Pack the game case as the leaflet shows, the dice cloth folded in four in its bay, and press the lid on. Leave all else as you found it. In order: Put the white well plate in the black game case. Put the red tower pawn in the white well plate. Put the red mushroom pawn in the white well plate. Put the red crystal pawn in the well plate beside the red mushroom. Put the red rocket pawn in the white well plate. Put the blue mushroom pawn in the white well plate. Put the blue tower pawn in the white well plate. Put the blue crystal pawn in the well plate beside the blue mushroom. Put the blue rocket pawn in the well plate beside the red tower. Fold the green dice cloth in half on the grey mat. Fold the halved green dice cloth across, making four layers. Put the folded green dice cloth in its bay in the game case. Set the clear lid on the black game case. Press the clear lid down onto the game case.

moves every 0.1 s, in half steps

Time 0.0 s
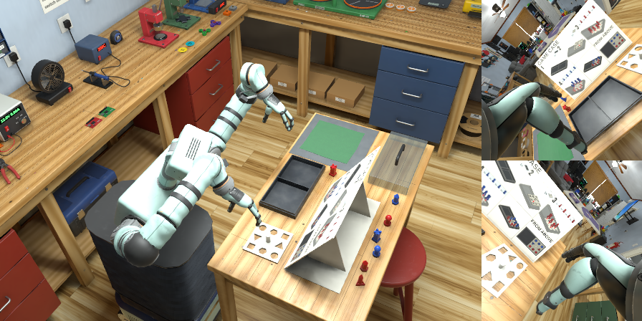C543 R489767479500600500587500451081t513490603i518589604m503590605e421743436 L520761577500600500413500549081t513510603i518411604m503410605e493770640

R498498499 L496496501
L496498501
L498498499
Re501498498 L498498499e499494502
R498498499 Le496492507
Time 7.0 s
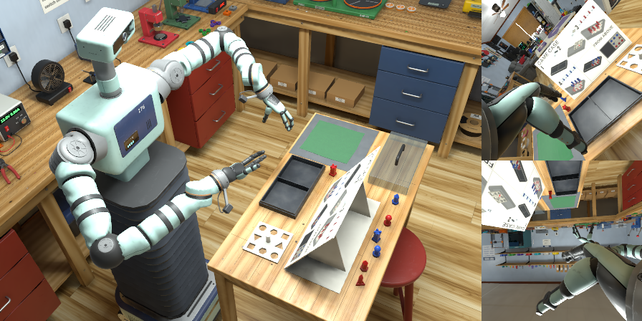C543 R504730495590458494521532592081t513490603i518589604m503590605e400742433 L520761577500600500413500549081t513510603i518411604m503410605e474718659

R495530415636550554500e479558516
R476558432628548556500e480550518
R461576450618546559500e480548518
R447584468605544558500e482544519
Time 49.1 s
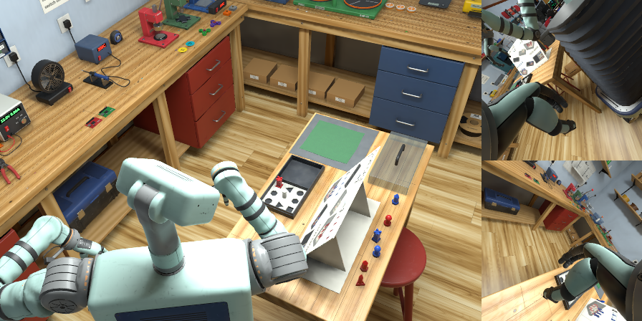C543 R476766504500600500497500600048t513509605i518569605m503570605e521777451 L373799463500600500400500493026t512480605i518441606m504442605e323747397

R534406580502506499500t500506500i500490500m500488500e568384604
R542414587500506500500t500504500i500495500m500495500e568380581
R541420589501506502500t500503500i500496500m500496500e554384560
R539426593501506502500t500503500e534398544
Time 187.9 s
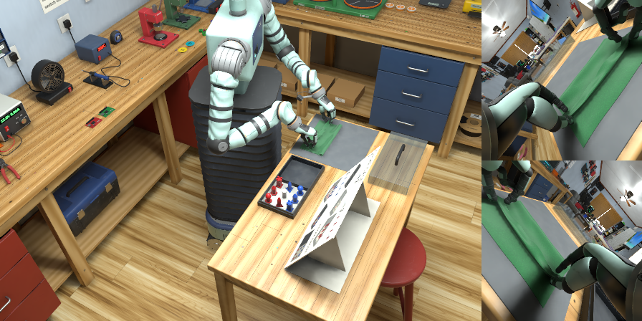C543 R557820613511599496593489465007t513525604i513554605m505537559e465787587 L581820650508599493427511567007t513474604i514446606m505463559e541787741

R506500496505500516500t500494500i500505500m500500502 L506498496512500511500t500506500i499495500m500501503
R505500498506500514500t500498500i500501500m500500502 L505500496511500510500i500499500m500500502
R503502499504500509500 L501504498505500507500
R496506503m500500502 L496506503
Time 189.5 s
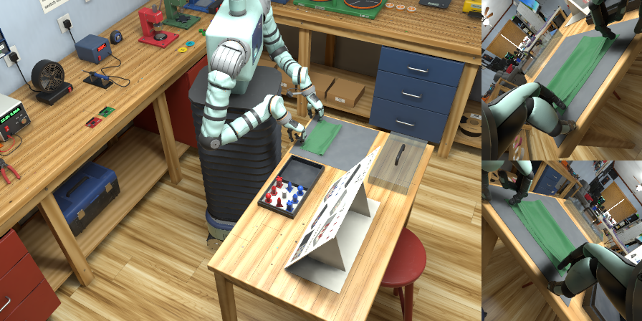C543 R543819621501600500594500465016t513519604i513559605m505537562e457788593 L567822658500600500426500568016t513480604i513441605m505463562e533789746

R514454489500474500500e524490454 L496470503e505498498
R531470478501448498500 L493450496500504500500
R539486473501432498500 L485454468500526500500
R540498469502428496500 L477470439500552500500
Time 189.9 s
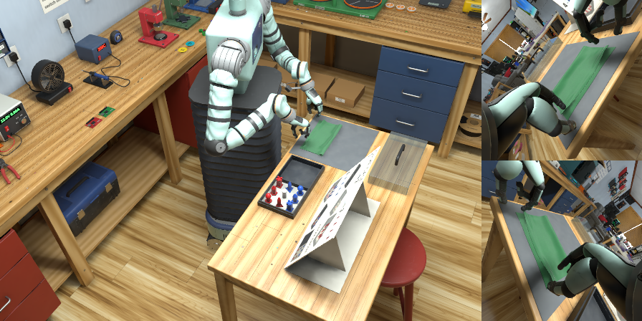C543 R549813618501600500600499499016t513519604i513559605m505537562e465782576 L565814656500600500433500574015t513480604i513441605m505463562e536788744

R542500470502426496500 L475486425502566501500
R542500470502424496500 L475496422502572501500
R541500472504424497500 L475500425499574502500
R540498471504426497500 L475500425499576502500
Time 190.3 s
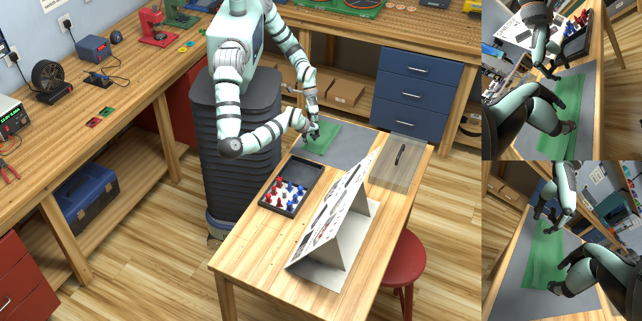C543 R557814612503600502588497547016t513519604i513559605m505537562e480762553 L561813641501600501472499596015t513480604i513441605m505463562e552781733

R538500470505432496500e573428458 L474500424499576502500
R537502472503440495500e563458483 L474498424499574502500
R529510479502460496500 L475500426499570502500
R520518488503484499500 L477504435499562502500
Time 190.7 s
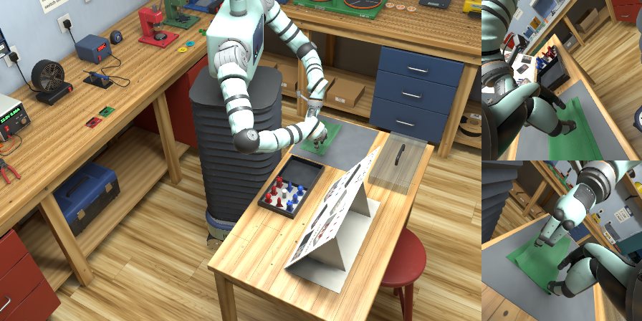C543 R565815606504600505556494583016t513519604i513559605m505537562e493752548 L556814623501600502529498596015t513480604i513441605m505463562e563771714

R509512496500496500500 L483514453497540501500
L489520474498518499500
L494512490
hold
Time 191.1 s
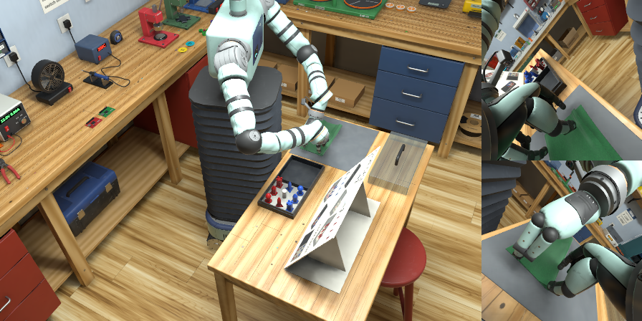C543 R567817605504600506552493585016t513519604i513559605m505537562e495753549 L553818614501600502553498585015t513480604i513441605m505463562e561768704

R499498502
hold
R500500500 L499500502
R497508496 L496510500
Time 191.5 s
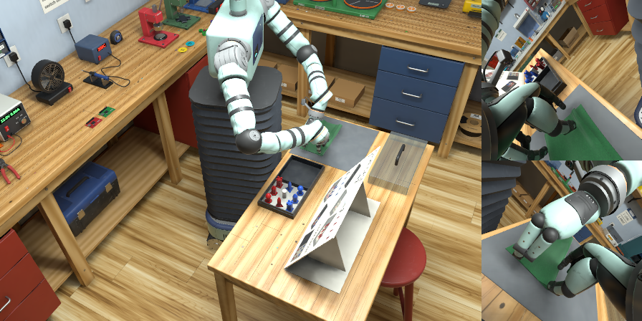C543 R567818605504600506552493585016t513519604i513559605m505537562e495754549 L553818614501600501552498585015t513480604i513441605m505463562e561768704

R496518495500498500500 L496518498500498500500
R496522498 L496520498
R498520499 L497518501
R499510502 L498510504
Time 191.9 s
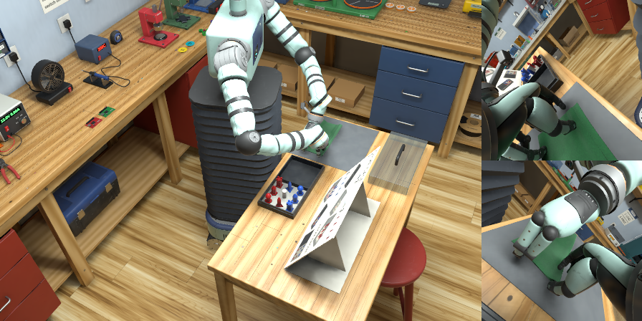C543 R567823604503600506551493585016t513519604i513559605m505537562e494756550 L553823613501600501552498586015t513480604i513441605m505463562e559770703

hold
hold
Rt500501501
Ri500498500 Lt501497500i500502500
R501502503t500504500i500496500 L503500504t500495500i499504500
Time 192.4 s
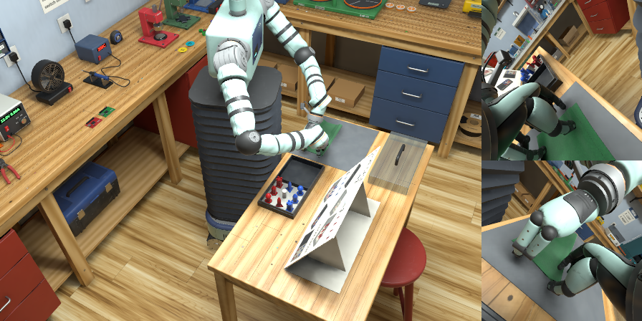C543 R567823604503600506552494585015t513520605i513558605m505537562e494756551 L552823613501600501552498586015t512480604i513442605m505463562e559770703

R502502505t500505500 L504500506
R503502508t500506500i500496500 L504500506t500495500i500505500
R504502509i500496500 L504502506t500495500i500505500
R504504509t500508499i500496500 L503502508i501505500
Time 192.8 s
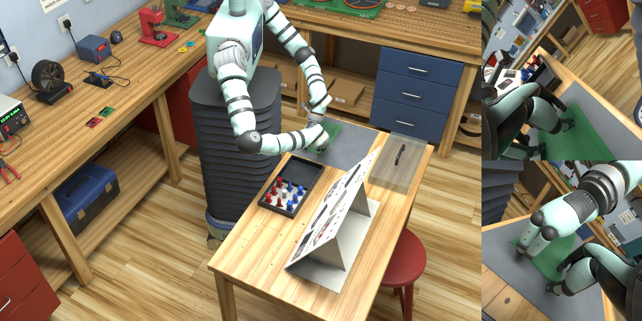C543 R568822605503600505552494585016t513517606i513553605m505537562e495756551 L553823614501600502552498586007t513475605i513447605m505463562e559770704

R503504508t500510499i500496500 L503502508t500495500i501505500
R504504511t499512499i500496500 L504502506t500495500i500505500
Ri500496500 L504502506t500495500i500505500
R504504511t500514498i501496500 L504500509t500495500i500506500
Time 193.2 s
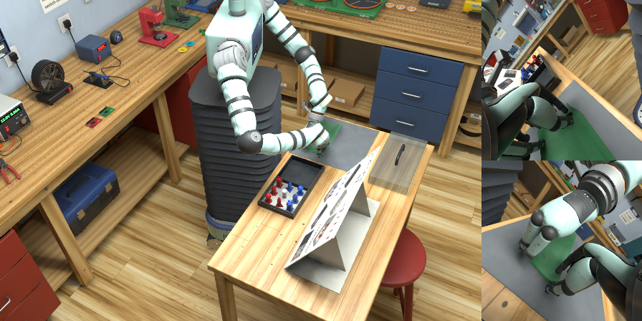C543 R568822605503600505552494585015t513515606i513549605m505537562e496756551 L554823615501600501552498586001t512471605i513452606m505463562e560770705

R505504512t500516498i501495500 Lt500494500i501506500
R504502509t500516498i500495500 L504498506t500495500i501507499
Ri500495500 Lt500494500i501509498
Rt500512499i500495499 L501498503t500493500i500504499
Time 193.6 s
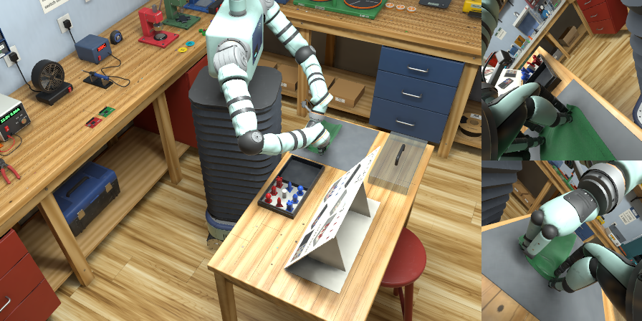C543 R569822606503600505552494585004t513524606i514544606m505537562e497757551 L554822616501600501552498586000t513467605i514455606m505463562e560770706

R500500504t500510499i501494499 Lt500494499i501504499
Rt500510499 Lt501489496i502511496m500500499
Rt500511498 Lt502481493i504520492m500500497
Rt500511499 Lt502477491i504524489
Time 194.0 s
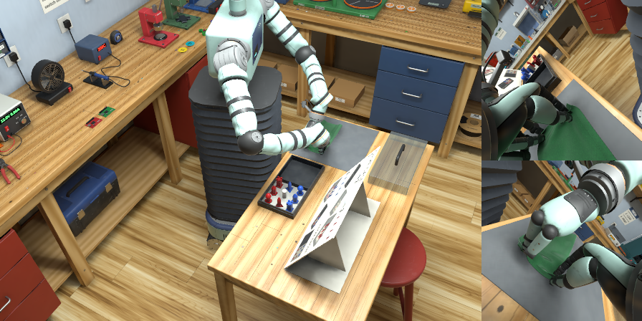C543 R569822606503600505552494585000t512529606i514541605m505537562e496757551 L554822616501600501552498586000t513467606i514456606m505463560e560770706

Rt500512499i500499500 Lt502478492i504522490m500500497
Rt500512498 Lt502479492i504521491m500500497
R503490508 L504488506
R508470515t501514497i500496499 L507470513t502480492i504520491m500500497
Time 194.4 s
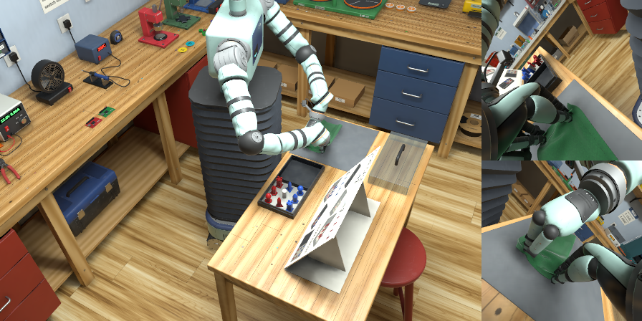C543 R569821607503600506552493585000t512532606i514543605m505537562e497757551 L555821616501600502551498586000t513466606i514456606m505463557e561770706

R510458521t502519494i502489496m500500498 L509460518
R511462523t503525491i503483493m500500497 L511462523t502481493i504519492m500500498
R509472518 L506472519m500500498e508498515
R502486510t503523492i503484493m500500497 L502486510m500500498
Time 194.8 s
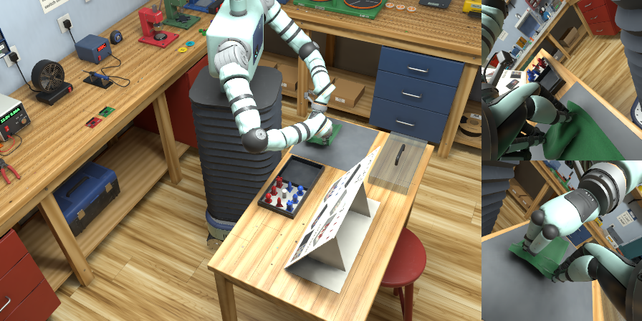C543 R571814611503600506552493585000t512534606i514543606m505537560e500754551 L557814620501600501552498586000t513467606i514456606m505463554e564768710

Rt503522492 Lm500499498
Rm500500497
hold
Rm500500497
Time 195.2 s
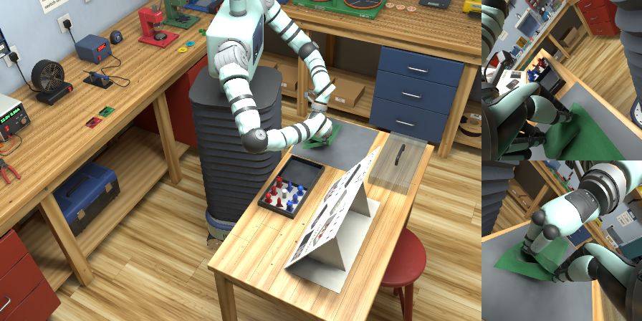C543 R571814611503600506552493585000t511535606i514544606m505537557e500754551 L557814620501600501552498586000t513467606i514457606m505462553e564768710

Ri503484493
R503494508496500503500m500500498 L503494508496500503500
R513482527484500510500m500500498 L513482527487500507500
R526472547474500516500m500500498 L526474547480500512500
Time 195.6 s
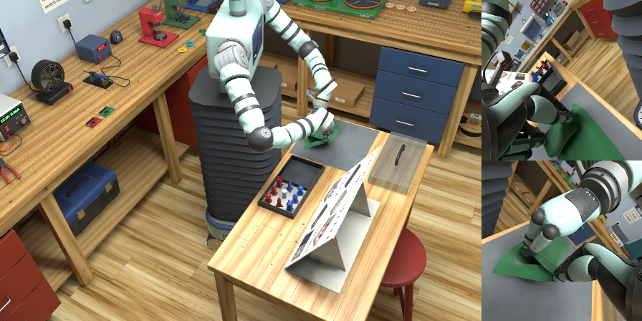C543 R573812614499600498551503586000t512535606i514544606m505537554e504753552 L559812623497600495551506586000t513468606i514457605m505462553e564769715

R535476558473500518500 L535478558479500514500
R539488565475500514500 L539492565480500512500
R539502565478500511500 L539508565480500512500
R536516561484500510500t503520493 L534520560484500510500
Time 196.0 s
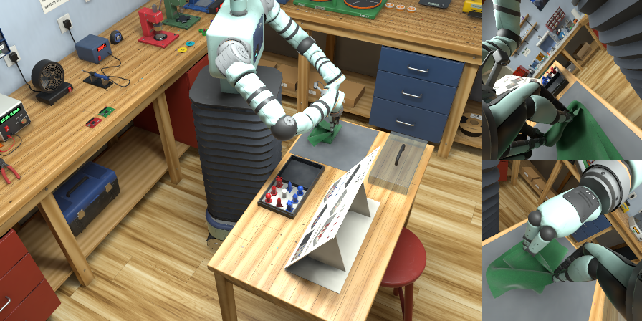C543 R582812627488597480550523583000t512535606i514545606m505538553e525752562 L567812637488597480550524583000t513467606i514457606m505462553e563773731

R532526557 L534528556493500505500
R528530550497500501500 L531532549
R522528540 L522530540
R517520529m500500499 L514520530
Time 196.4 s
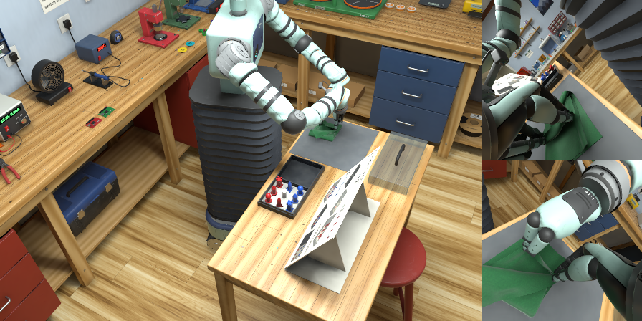C543 R587818638486596477550527583000t512535606i514545606m505538553e534756575 L573818647486597478550526583000t513467606i514457606m505462553e560775738

R506508514 L508508515
hold
hold
R498498499
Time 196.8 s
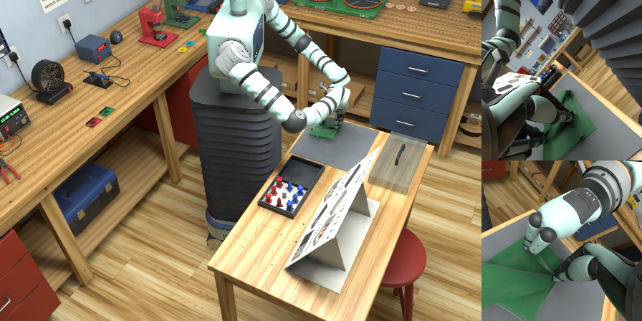C543 R588819639486597478550526583000t512535606i514545606m505538553e535757576 L573819648487597478550526583000t514467606i514457606m505462553e560775739

hold
L497498501
L496498498
hold
hold
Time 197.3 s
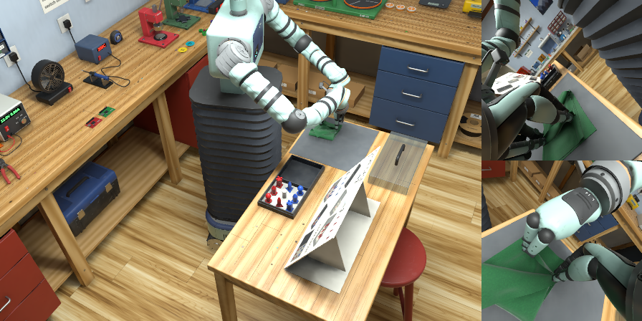C543 R588819639486597478550526583000t512535606i514545606m505538553e535757576 L573819648487597478550526583000t514467606i514457606m505462553e560775739

hold
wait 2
R505496512 L505498512
R511496522 L512498524
R512498524 L514496525
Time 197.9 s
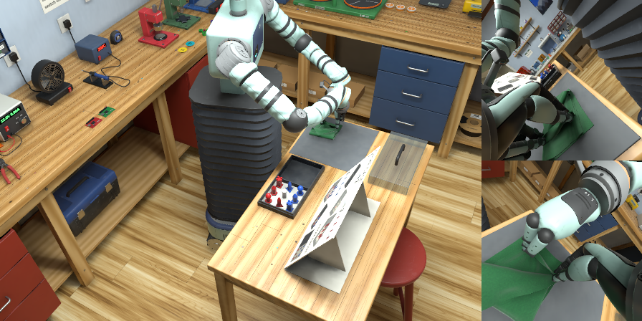C543 R589819640486597478550526583000t512535606i514545606m505538553e536757579 L574819649487597478550526583000t514467606i514457606m505462553e560774741

R511498523 L511496522
hold
R501496503 L498498504
hold
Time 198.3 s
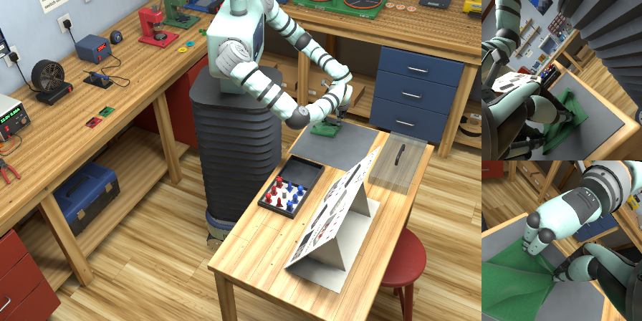C543 R591819644486596477550526583000t512535606i514545606m505538553e538757581 L576819653487597478550526583000t514467606i514457606m505462553e560774743

hold
hold
hold
R497496501506500496500i503484493 L498496499505500496500i503517492
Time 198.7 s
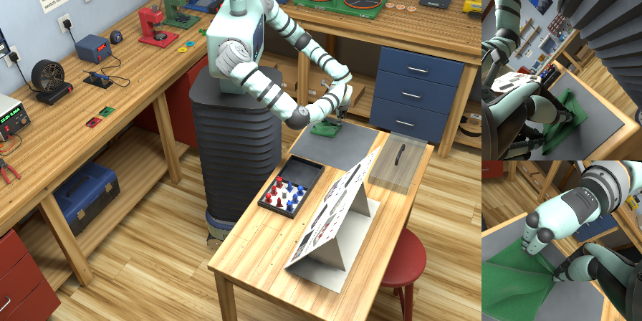C543 R591819644487597478550525583000t512535606i514545606m505538553e538757581 L576819653487597479550525583000t514467606i514457606m505462553e560774743

R496496498513500491500t502512496i501491496m500500502 L499496497511500492500t500488496i502510496m500501502
R496496495514500489500t502496499i500504499m500500504 L497496496513500491500t499502498i500496499m500500505
R496496495513500491500t502488500i499512500m500498507 L495496497516500490500t499512499i499487500m500501508
R494498495513500491500t502483499i499513500m500499507 L494494495516500490500t499514498i498485499m500501507
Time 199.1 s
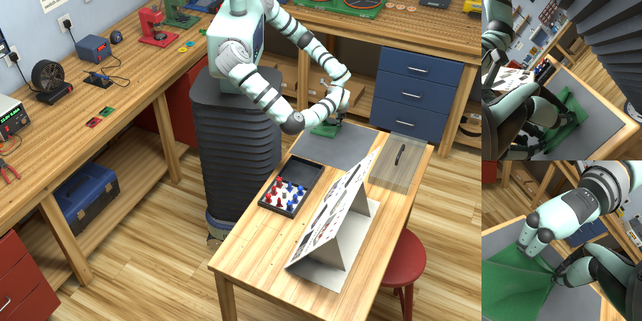C543 R591819643494599489551513585001t513530605i513551605m505537558e533760578 L576819652494599490551512585003t513472605i514449605m505463559e563771742

R494498495516500490500i499512500 L494496495513500491500t499513499m500501505
R493500492515500492500t500493499i500505500 L492500494513500491500t500506500i499495500m500500502
R493502492513500493500m500500502 L495500493513500491500
R496504498507500495500m500500501 L497504496
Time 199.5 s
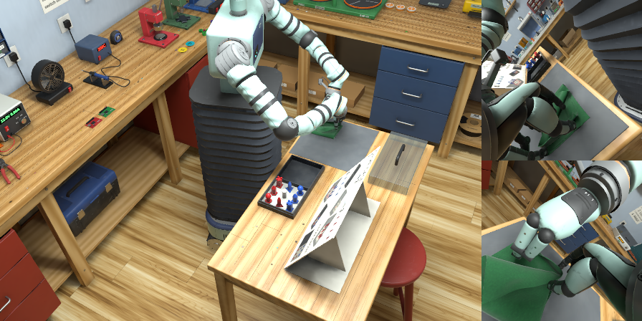C543 R590820642499600499552501586015t513520604i513559606m505536562e527763574 L576820651500600500551500586016t513481605i512441605m505464562e566769738

R499506502i500499500 L499506502503500499500
R505504512 L503504513
R510500521 L510498521
R512496524 L512496524
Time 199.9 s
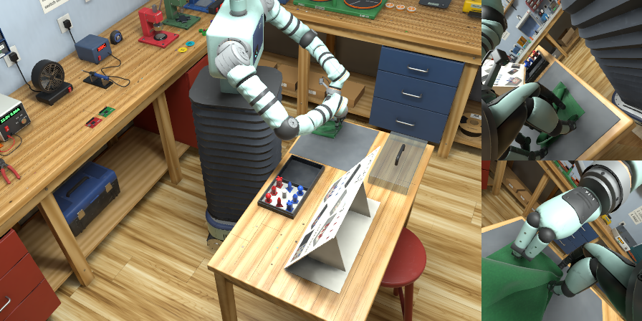C543 R592821645499600500552501586015t513520604i513559606m505536562e528764576 L577821654500600500551500586016t513481605i512441605m505464562e566769739

R512496524 L512498524
R511498523 L511498522
R511496522501500498500 L511496522
R511496522 L511496522
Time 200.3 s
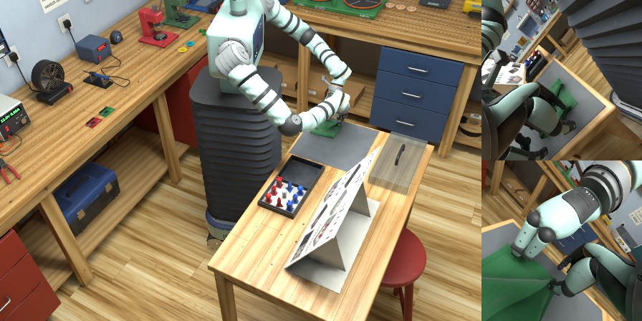C543 R595821650500600500551500586015t513520604i513559606m505536562e531764580 L580821659500600500551500586016t513481605i512441605m505464562e566768743

R510492521 L511496522
R508472515 L508480515
R498454504 L502462510500498500500
R472456479504500497500 L498446517500490500500
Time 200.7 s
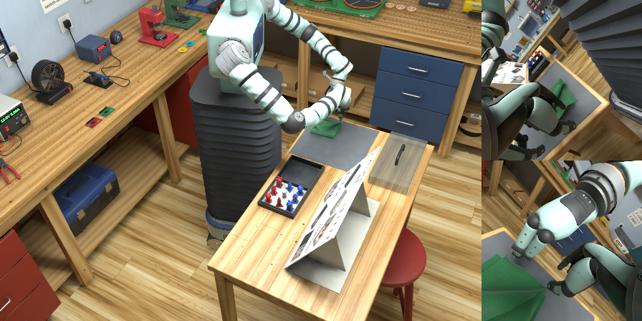C543 R596814652501600500551499586015t513520604i513559606m505536562e534762581 L582815663500600500550500587016t513481605i512441605m505464562e567766747

R446468457506500496500 L495436527500480500500
R429486441507500495500 L488440541500464500500e489484566
R423502436509500496500 L484450554500452500500e474488579
R425510440509500496500 L484458554499452502500e471486575
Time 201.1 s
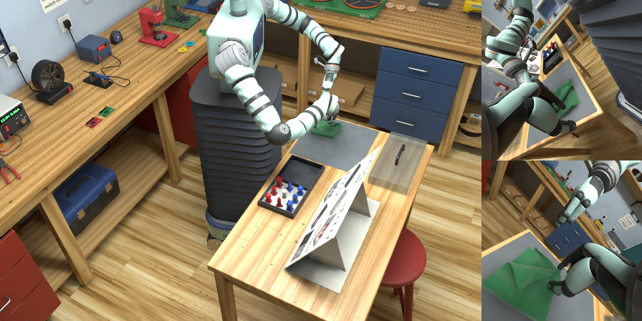C543 R581813639505600506552492585015t513520604i513559606m505536562e520762566 L579803672501600500523500597016t513481605i512441605m505464562e565761761

R435512447506500496500 L487466547499458502500e474486561
R456520464504500500500 L491476536500468500500
R476524481 L494482524502478501500
R491516491500498500500 L498490513501488503500
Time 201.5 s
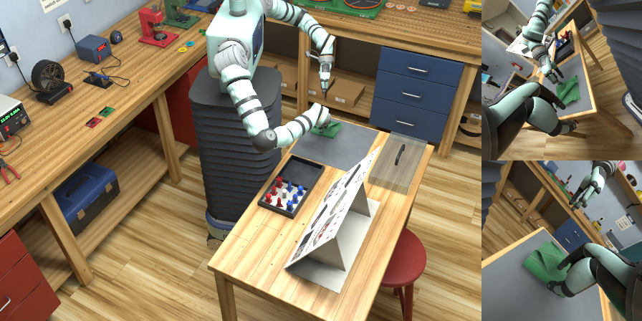C543 R573817632506599509552489585015t513520604i513559606m505536562e508762559 L577798679500600500502500600015t513481605i512441605m505464562e560759772

L498496504
R498498499500500500500
hold
R496498500
